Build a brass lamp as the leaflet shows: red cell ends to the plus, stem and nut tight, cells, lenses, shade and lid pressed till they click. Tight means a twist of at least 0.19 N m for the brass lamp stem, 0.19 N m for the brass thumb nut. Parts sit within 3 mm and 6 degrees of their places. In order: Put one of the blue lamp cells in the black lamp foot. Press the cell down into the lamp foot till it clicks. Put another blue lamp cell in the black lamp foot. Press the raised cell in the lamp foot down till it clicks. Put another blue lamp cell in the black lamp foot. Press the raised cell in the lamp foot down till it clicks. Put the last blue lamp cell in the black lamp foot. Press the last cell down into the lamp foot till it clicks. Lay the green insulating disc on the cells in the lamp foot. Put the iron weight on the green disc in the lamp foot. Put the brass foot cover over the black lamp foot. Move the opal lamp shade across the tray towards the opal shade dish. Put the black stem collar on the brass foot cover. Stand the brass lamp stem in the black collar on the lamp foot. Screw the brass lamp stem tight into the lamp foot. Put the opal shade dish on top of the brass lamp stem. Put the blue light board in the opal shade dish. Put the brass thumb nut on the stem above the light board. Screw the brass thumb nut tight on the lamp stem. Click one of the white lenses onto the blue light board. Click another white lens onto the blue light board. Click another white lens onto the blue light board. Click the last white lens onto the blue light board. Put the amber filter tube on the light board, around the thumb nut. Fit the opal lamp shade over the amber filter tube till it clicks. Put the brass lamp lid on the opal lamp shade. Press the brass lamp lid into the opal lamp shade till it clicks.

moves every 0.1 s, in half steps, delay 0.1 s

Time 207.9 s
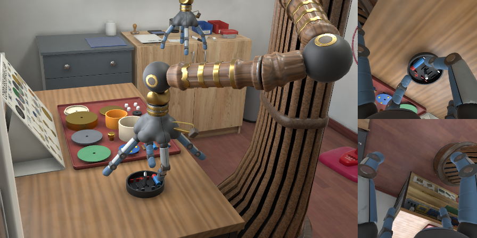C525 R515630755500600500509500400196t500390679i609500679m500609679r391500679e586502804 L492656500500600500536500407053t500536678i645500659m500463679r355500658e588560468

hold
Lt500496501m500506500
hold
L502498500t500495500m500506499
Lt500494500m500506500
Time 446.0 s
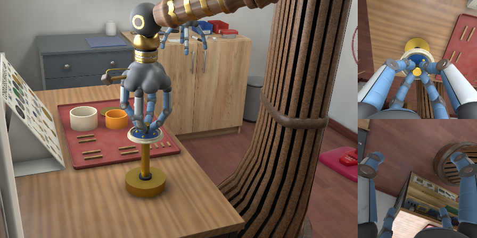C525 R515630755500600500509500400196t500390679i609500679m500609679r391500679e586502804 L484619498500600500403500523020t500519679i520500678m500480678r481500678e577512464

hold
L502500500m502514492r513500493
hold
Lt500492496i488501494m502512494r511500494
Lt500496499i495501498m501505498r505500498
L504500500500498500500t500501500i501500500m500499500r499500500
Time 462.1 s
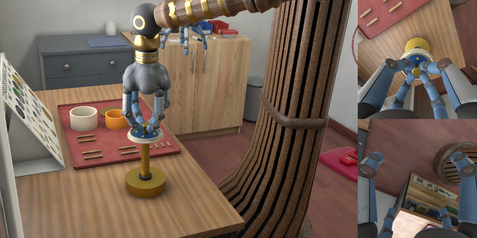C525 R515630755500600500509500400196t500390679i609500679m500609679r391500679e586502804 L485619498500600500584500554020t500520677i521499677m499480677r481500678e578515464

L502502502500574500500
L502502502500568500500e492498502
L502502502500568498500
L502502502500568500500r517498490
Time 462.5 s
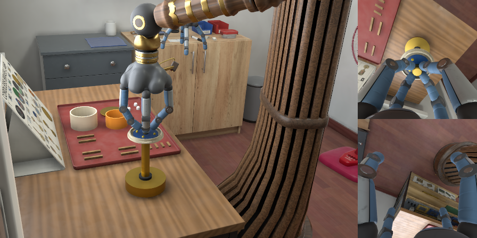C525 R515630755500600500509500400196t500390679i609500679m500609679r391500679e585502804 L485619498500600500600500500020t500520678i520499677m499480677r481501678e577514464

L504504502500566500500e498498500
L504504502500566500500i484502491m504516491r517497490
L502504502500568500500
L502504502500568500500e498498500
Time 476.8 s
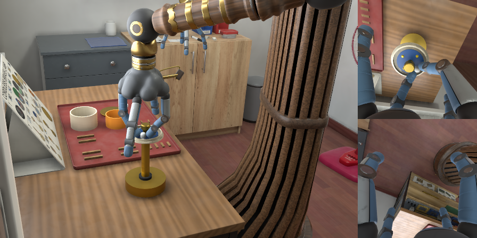C525 R515630755500600500509500400196t500390679i609500679m500609679r391500679e585501804 L483621491500600500598500479017t500518678i629500670m500482679r371500670e579519463

L500494502i511500492r489500492
L500474504t500501501i508500494r492500494e496478502
L502454512500502500500i505500496r495500496
L498456544500512500500i503500497r496500497
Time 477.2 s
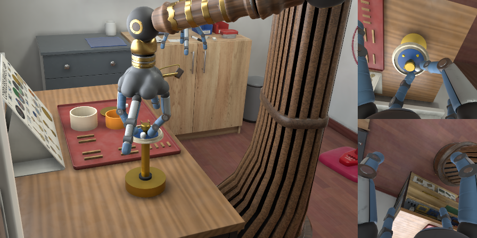C525 R515630754500600500509500400196t500390679i609500679m500609679r391500679e585502804 L483619492500600500598500479025t500522679i643500660m500478679r358500661e579517463

L494472576500522500500
L492496594500526500500i501500499e448498506
L490516600500530500500e440508506
L490526602500532500500e430516510
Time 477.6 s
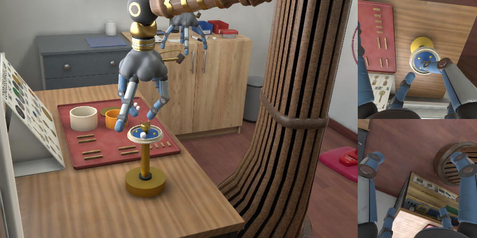C525 R515630755500600500509500400196t500390679i609500679m500609679r391500679e585501804 L482613506500600500594500466025t500522679i645500658m500477679r354500657e573513464

L492528602502530500500e428520512
L492526600502530500500
L492526598500530500500
L492528600500530500500e418528524
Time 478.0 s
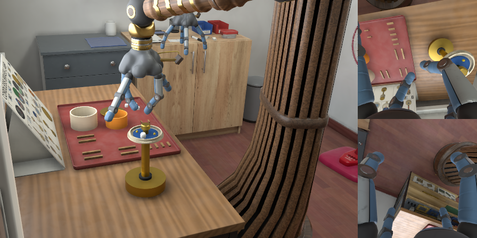C525 R515630755500600500509500400196t500390679i609500679m500609679r391500679e585501804 L479619529500600500583500444025t500522679i646500658m500477679r354500657e557517467

L492526602502532500500e412524532
L492526600502532500500e414528536
L492528600500530500500e412530540
L492528600500530500500e410532550
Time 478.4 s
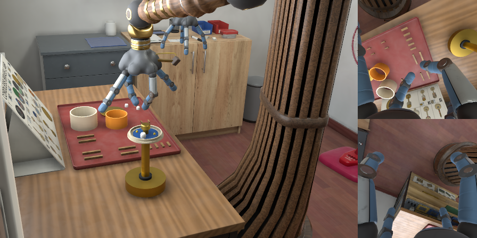C525 R515630755500600500509500400196t500390679i609500679m500609679r391500679e585501804 L476625551500600500567500426025t500522679i646500658m500477679r354500657e538523473

L490524600502530500500e414528552
L492528598502530502500e416530560
L492528598502530502500e418530566
L492526600502530500500
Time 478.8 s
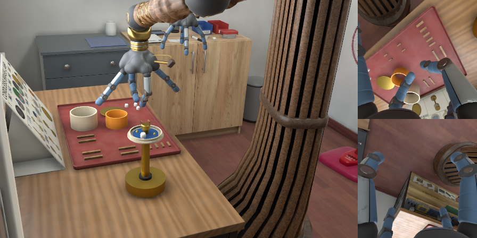C525 R515630755500600500509500400196t500390679i609500679m500609679r391500679e586502804 L474632573500600499548499412025t500522679i646500658m500477679r354500657e518530485

L492526598500532500500
L492526598500532502500
L490526598502530502500e434524580
L492528598502530500500e436522588
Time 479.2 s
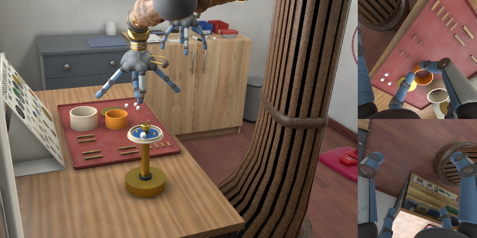C525 R515630755500600500509500400196t500390679i609500679m500609679r391500679e586501804 L471638596500600499526499403025t500522679i646500658m500477679r354500657e501536501

L492526598502530502500e444524586
L492526598502530502500e450528590
L492528596502530502500e454524594
L492534590502530502500
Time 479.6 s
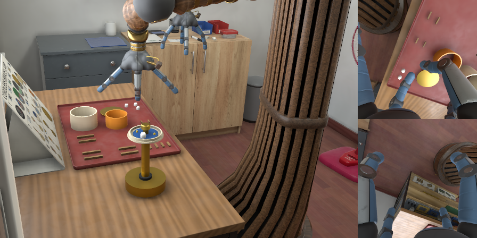C525 R515630755500600500509500400196t500390679i609500679m500609679r391500679e586501804 L469645618501600500502500400025t500522679i646500658m500477679r354500657e487541521

L494538580500526502500
L498540554500516500500
L500536526502508502500
L502522506
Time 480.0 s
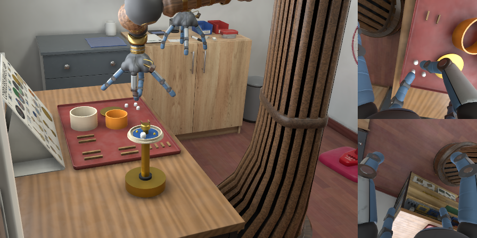C525 R515630755500600500509500400196t500390679i609500679m500609679r391500679e586501804 L467653636501600499484499401025t500522679i646500658m500477679r354500657e481548539

hold
hold
hold
L502516500
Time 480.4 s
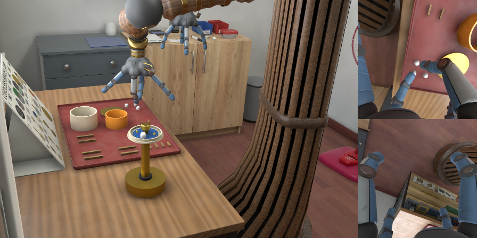C525 R515630755500600500509500400196t500390679i609500679m500609679r391500679e586501804 L467656637500600500482500402025t500522679i646500658m500477679r354500657e481550540

L504534500e500516512
L504540498
L502532498
L502518498
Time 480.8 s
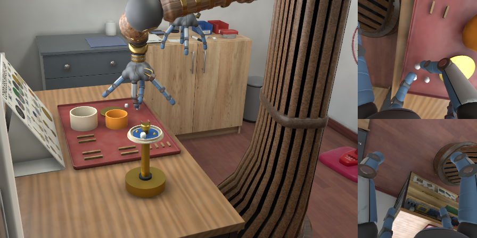C525 R515630755500600500509500400196t500390679i609500679m500609679r391500679e586501804 L467663637500600500482500402025t500522679i646500658m500477679r354500657e481553541

hold
hold
Lt500495500m500505500
hold
Lt500494500m500505500
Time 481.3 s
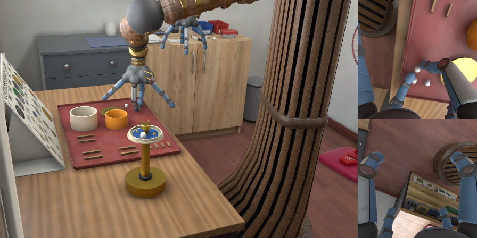C525 R515630755500600500509500400196t500390679i609500679m500609679r391500679e586501804 L467665637500600500483500402023t500521679i646500658m500478679r354500657e481554541

Lt500494500m500506500
Lt500495500m500505500
Lt500499499m500502499
L502500498t500496497i497500503m500506496r502500502
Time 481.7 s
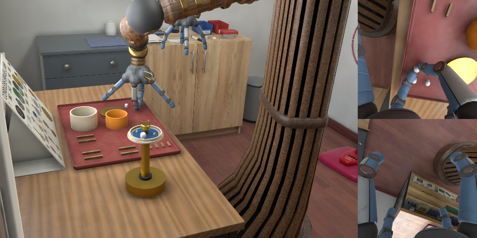C525 R515630755500600500509500400196t500390679i609500679m500609679r391500679e586501804 L467665637500600500483500402011t500514680i646500658m500484680r354500657e481554541

L502498498i493500506r506500505
L502486490i493500506r507500506
L504470476i495500504m500504498
L506462452i495500504r505500504
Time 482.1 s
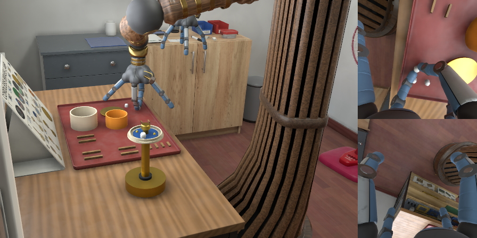C525 R515630755500600500509500400196t500390679i609500679m500609679r391500679e586501804 L467664636500600500483500402010t500514679i640500663m500485679r359500662e482554540

L506460424e518464432
L508460408500502498500e526460420
L510460402e534460414
L510462400e538458418
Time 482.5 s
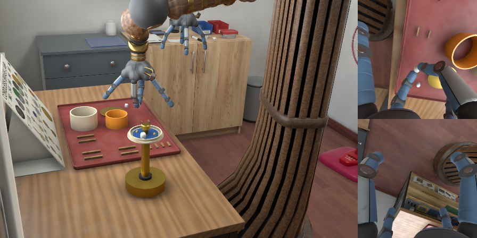C525 R515630755500600500509500400196t500390679i609500679m500609679r391500679e586501804 L468655622499600500482500402010t500514679i636500666m500484679r363500666e486546526

L508464400m500505498r501500501e544458418
L508464400t500495498i499500501m500506497r502500501e548456422
L510464400i498500501e554454422
L510462400i499500501e558458428
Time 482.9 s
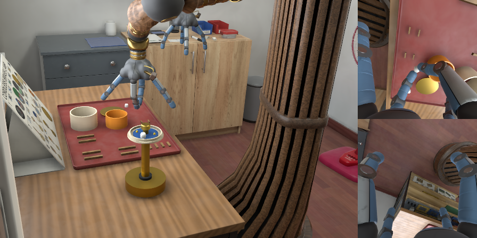C525 R515630755500600500509500400196t500390679i609500679m500609679r391500679e586501804 L470647600500600500482500402010t500514679i635500666m500484679r365500666e496536507

L508464400r504500503e562456430
L508464400i498500501r506500504e564454434
L508464400i500500499e568454440
L510464400500502500500e574454442
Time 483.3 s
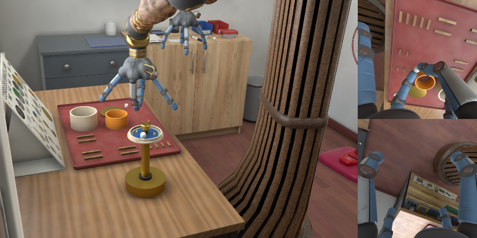C525 R515630755500600500509500400196t500390679i609500679m500609679r391500679e586501804 L472639578500600500481500402010t500514679i634500668m500484679r369500669e511526490

L510464400i496500502r502500501e574454450
L510464398i493500505r502500501
L508464398
L508462400
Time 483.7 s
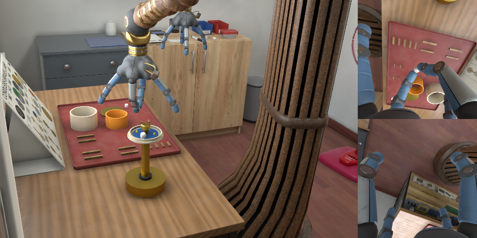C525 R515630755500600500509500400196t500390679i609500679m500609679r391500679e586501804 L474631556499600501480500402010t500514679i630500669m500484679r373500671e529516478

L508464400e570460474
L510464400498500498500e568460478
L510464402i501500499m501507497e568466480
L510464402e566468484
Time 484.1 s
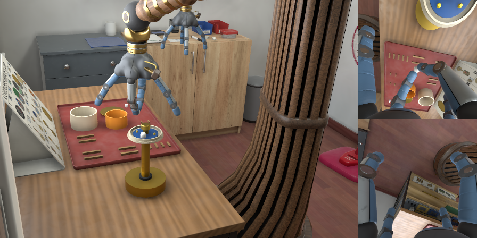C525 R515630755500600500509500400196t500390679i609500679m500609679r391500679e586501804 L476623533500600500480500402010t500514679i627500672m500484679r373500672e547507471

L508464400500500500500e566474486
L510468402500502500500i499500500e562482488
L508474404e550486492
L506490422
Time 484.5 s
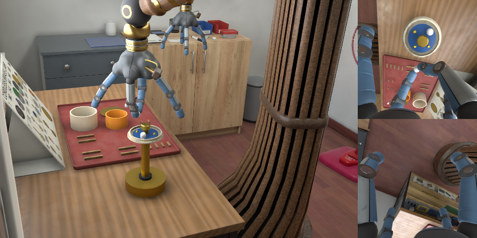C525 R515630755500600500509500400196t500390679i609500679m500609679r391500679e586501804 L478615511500600501480501402010t500514679i627500671m500484679r373500672e562502468

L506512450
L504518474
L502510492t500497498i502500499m499505497r499500499
Li503500498r497500498
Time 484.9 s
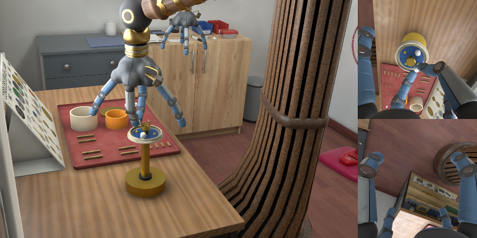C525 R515630755500600500509500400196t500390679i609500679m500609679r391500679e585501804 L478616499500600501479501402009t500514679i626500672m500485679r373500672e568503467

Li504500498
Lm500504498r497500498
L502498500
Lt500495498m501506497
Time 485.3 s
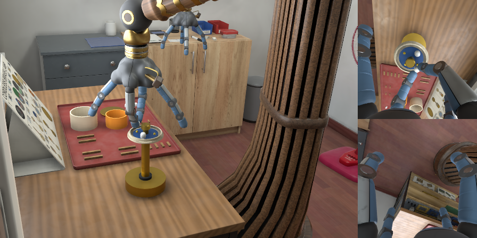C525 R515630755500600500509500400196t500390679i609500679m500609679r391500679e585501804 L478617499500600500479500402010t500514679i630500669m499485679r371500670e568503467

L502504500t500494497i496500502m501509495r503500502
L502508500i493500504r508500504
L500510500t500493497i492500505m500510495r508500505
L502510500t500493496i491500505r508500504
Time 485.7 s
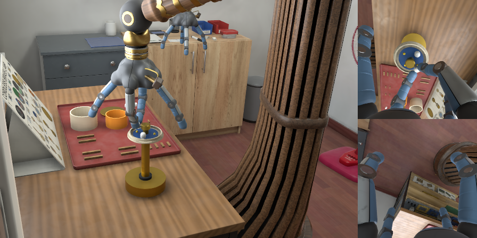C525 R515630755500600500509500400196t500390679i609500679m500609679r391500679e585501804 L478618499500600500479500402009t500513679i627500671m500485679r373500671e568504466

L502510500r507500504
L502510500
L502510500t500496498i499500500m500508496r501500500
L502508500i503500498r496500498
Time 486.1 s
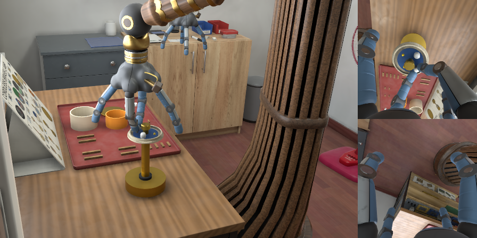C525 R515630755500600500509500400196t500390679i609500679m500609679r391500679e585501804 L478620499500600500479500402008t500513679i619500676m500485679r382500676e567506466

L502508500i505500497r494500497
L502508500e490502502
L504508502t500495497i505500498r496500498
L504506502t500496498i503500499m500506497
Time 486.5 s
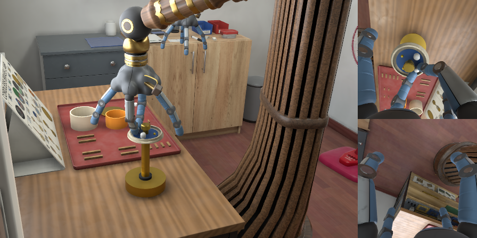C525 R515630755500600500509500400196t500390679i609500679m500609679r391500679e585501804 L478622499500600500479500402009t500513679i622500674m500485679r377500674e567506466

L504504500t500498499i499500500m500502499r501500500
L504500500t500501500i496500501m500499500r502500501
L504498500m500498500
L504496500t500502500m500498500
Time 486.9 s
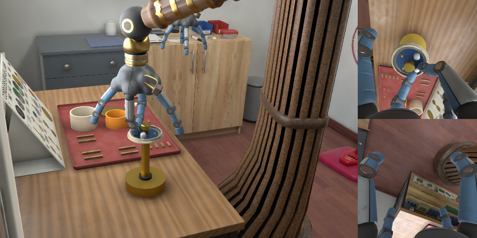C525 R515630755500600500509500400196t500390679i609500679m500609679r391500679e585502804 L478622499500600500479500402011t500515679i622500674m499484679r377500673e567506466

Lt500502500m500497500
L502496500t500507500i505500498m500494500r496500498
Li515500492m500495500r487500492
Li517500490r484500490
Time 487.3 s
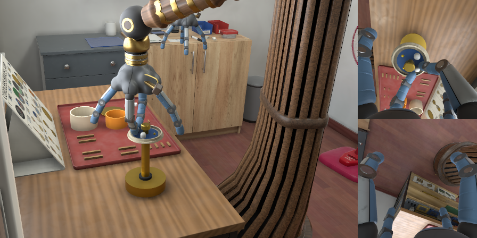C525 R515630755500600500509500400196t500390679i609500679m500609679r391500679e586501804 L478621499500600500479500402020t500520679i624500672m499480679r375500673e567506466

L502496500i516500489r485500489
L502476504i510500492r489500492
L500456512i506500495r493500494
L496456544500498500500i504500497e480472510
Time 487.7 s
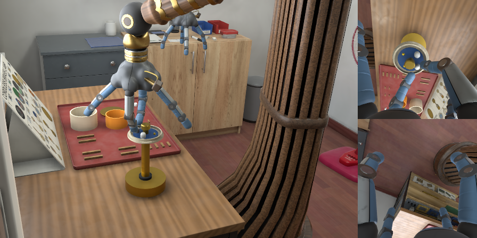C525 R515630754500600500509500400196t500390679i609500679m500609679r391500679e586501804 L478618499500600500480500402025t500522679i643500660m499478679r357500660e567505466

L490472576r498500498e456476514
L486496594500496500500e442492514
L484516600500496500500i501500499e432512514
L486524602500496500500e424520518
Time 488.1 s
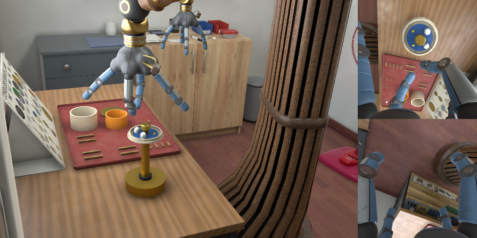C525 R515630755500600500509500400196t500390679i609500679m500609679r391500679e585501804 L475614516500600500482500402025t500522679i644500659m499478679r355500658e560500469

L486526600500496500500e422524520
L486526598502496500500e422524524
L486526598
L486528600500498500500
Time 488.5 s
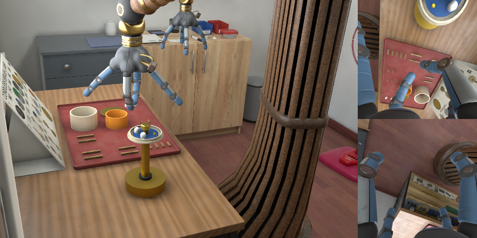C525 R515630755500600500509500400196t500390679i609500679m500609679r391500679e585501804 L471620538500600500485500401025t500522679i645500659m499478679r354500658e543504473

L488528600500496500500e414532540
L486526600500496502500e416530546
L486526600502496502500e422534546
L486528598502496500500e424538550
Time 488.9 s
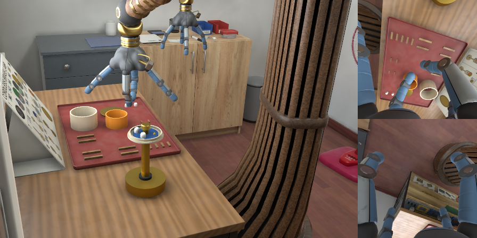C525 R515630755500600500509500400196t500390679i609500679m500609679r391500679e586501804 L468626561500600499488499401025t500522679i645500659m499478679r354500658e524511482

L486526596500496500500e422540560
L486528598500496502500e426536562
L486526598e428536570
L488528598502496500500e434536570
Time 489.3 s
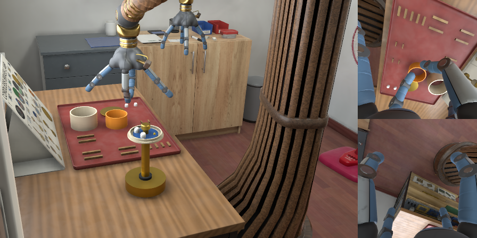C525 R515630755500600500509500400196t500390679i609500679m500609679r391500679e586501804 L464633583500600499491499400025t500522679i645500659m499478679r354500658e506519495

L488528598502496500500
L486526598500496502500
L486526598500496502500e446538582
L486526598502496502500e452532582
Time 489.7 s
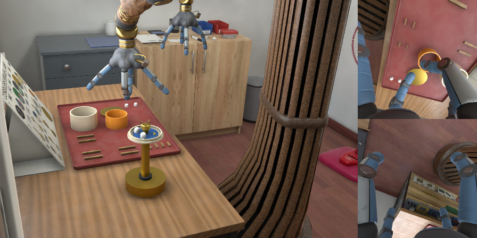C525 R515630755500600500509500400196t500390679i609500679m500609679r391500679e586501804 L460639605501600499495499400025t500522679i645500659m499478679r354500658e492528512

L486526598e456536588
L486526596500496502500e460536592
L488530594e466536592
L488532590502496502500e474538586
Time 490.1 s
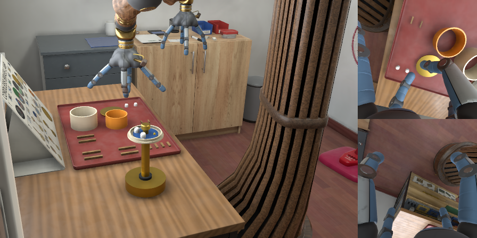C525 R515630755500600500509500400196t500390679i609500679m500609679r391500679e586501804 L456646627501600499498499400025t500522679i645500659m499478679r354500658e482535532

L490538580e480536580
L492540554502498502500e490536556
L498536526e498532530
L500520506e500516512
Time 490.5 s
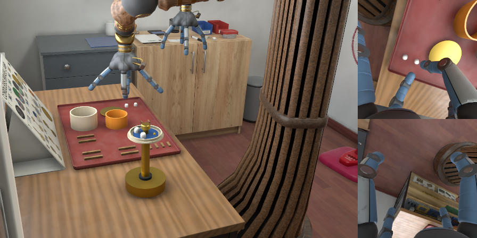C525 R515630755500600500509500400196t500390679i609500679m500609679r391500679e586501804 L454654643501600499500499400025t500522679i645500659m499478679r354500658e477543548

hold
hold
hold
L502518498
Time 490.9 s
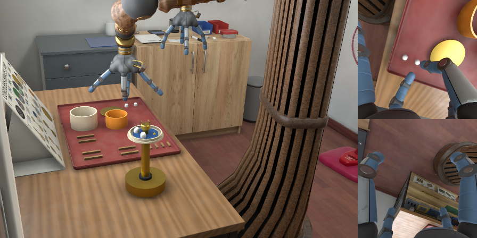C525 R515630755500600500509500400196t500390679i609500679m500609679r391500679e586501804 L454656643500600500500500400025t500522679i645500659m499478679r354500658e477545550

L504536496
L504540494
L504532496
L502518498
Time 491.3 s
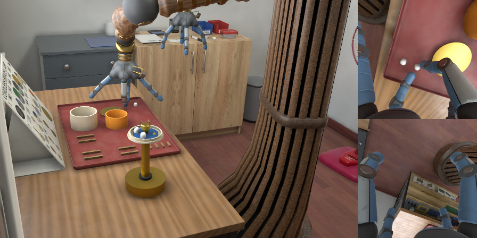C525 R515630755500600500509500400196t500390679i609500679m500609679r391500679e586501804 L454663643500600500500500400025t500522679i645500659m499478679r354500658e478549550

hold
hold
Lt500495500m501505500
hold
Lt500495500m500505500
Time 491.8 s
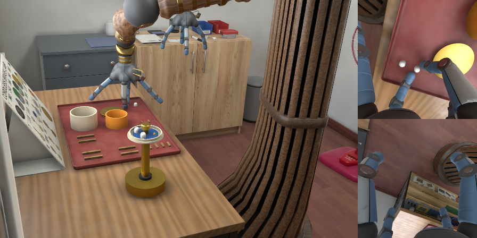C525 R515630755500600500509500400196t500390679i609500679m500609679r391500679e586501804 L454665643500600500500500400023t500521679i645500659m500478679r354500658e478551551

Lt500495500m500505500
Lt500495500m500505500
Lt500497500m500503500
L502498498t500497498i500500499m500505497r502500502
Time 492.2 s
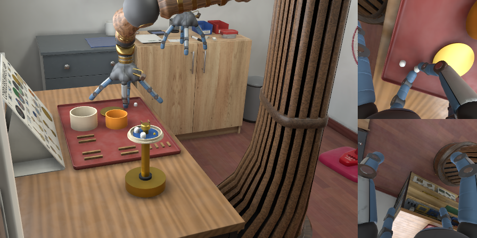C525 R515630755500600500509500400196t500390679i609500679m500609679r391500679e586501804 L454665643500600500500500400011t500515680i645500659m500484679r354500658e478551551

L502498498t500496497i496500503m500506496r507500506
L504488490t500494497i495500505m500508496r508500506e498488496
L508470474i497500503r508500506e500476478
L512460452500502500500i498500501r508500506e506470452
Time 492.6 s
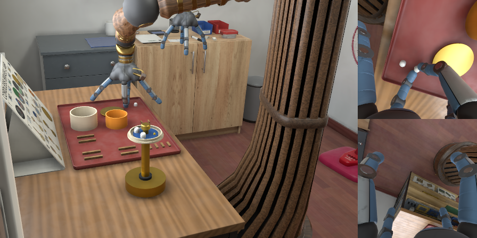C525 R515630755500600500509500400196t500390679i609500679m500609679r391500679e586501804 L454664642500600500500500400010t500514679i638500665m500485679r360500662e478550550

L518458426500504500500i497500502r507500505e514466430
L524460408500504500500i496500503r507500505e522464416
L524462400500504500500i494500504r506500504e530464408
L526464400500504498500e534464412
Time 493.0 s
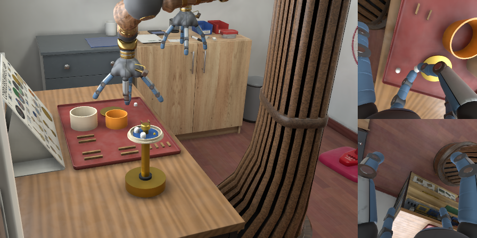C525 R515630755500600500509500400196t500390679i609500679m500609679r391500679e586501804 L458655627499600500497500400009t500514679i635500667m500485679r369500669e481542534

L526464402500504498500e538460416
L524464402i497500501r502500501e542458420
L526464400498504498500e548460420
L526464400i497500501e554460420
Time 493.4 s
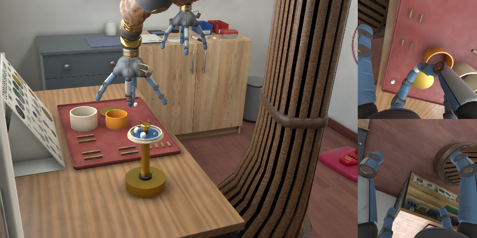C525 R515630755500600500509500400196t500390679i609500679m500609679r391500679e586501804 L463647606499600501495501400009t500514679i629500670m500485679r373500671e491533514

L526464400500504498500e558458422
L526464400500504498500e562452430
L526464400498504498500
L524464400498504500500
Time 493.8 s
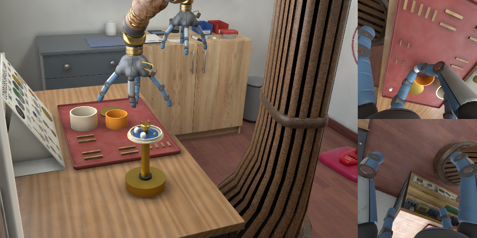C525 R515630755500600500509500400196t500390679i609500679m500609679r391500679e586501804 L469639584500600501491501400009t500514679i626500671m500485679r374500672e505523496

L524464400500504500500
L526464400500504498500e580452446
L526464400e580448454
L526464402500504500500e584454458
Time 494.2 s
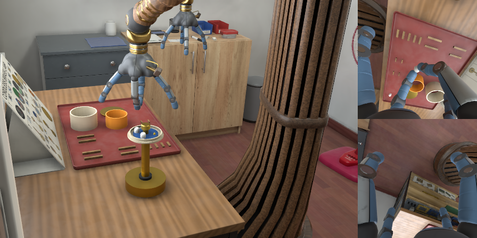C525 R515630755500600500509500400196t500390679i609500679m500609679r391500679e586501804 L474631562500600500488500401009t500514679i626500671m500485679r374500672e523512482

L524462402e586458462
L524464400498504500500e586460468
L526464400e586462474
L526464402500504498500e586464478
